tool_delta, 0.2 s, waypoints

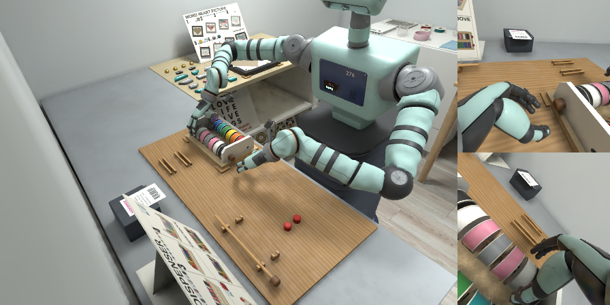R -140 632 952, 0 100 0, -80 0 -60, 66, tips 13 0 105, 20 78 106, 6 78 105. L 17 650 769, -31 65 70, 77 -26 58, 30, tips 13 -18 104, 20 -61 105, 5 -61 105. Base. Camera 704, -4 62 78, 100 6 0

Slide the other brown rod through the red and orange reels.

R500500481500500500501t500500500i500500500m500500500 L477485461500499501501t500500500i500500501m500501500 B500500500
